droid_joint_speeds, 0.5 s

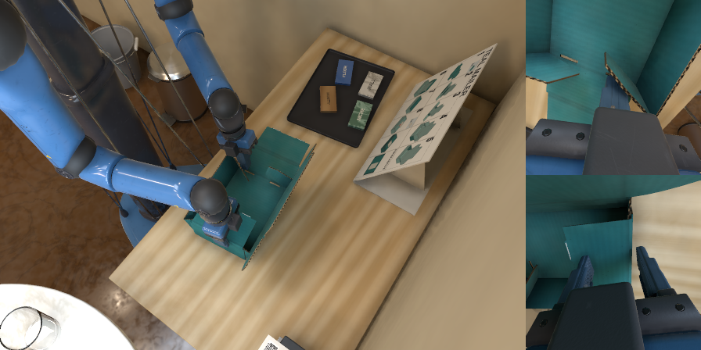R joints -7 -10 107 4 -95 3, 382 -165 901, 4 8 -100, 7 -99 -7, 60. L joints -38 -19 105 -3 -70 -48, 317 48 852, 25 -12 -96, -97 -8 -24, 0. Torso joints 819. Base. Camera 667 -453 1912, -24 41 -88, 90 44 -4

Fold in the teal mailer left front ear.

[0.00, 0.00, 0.00, 0.00, 0.00, 0.00, 0.36, -0.24, 0.09, -0.09, -0.09, -0.08, 0.24, 1.00, 0.000, 0.000, 0.000, 0.000]
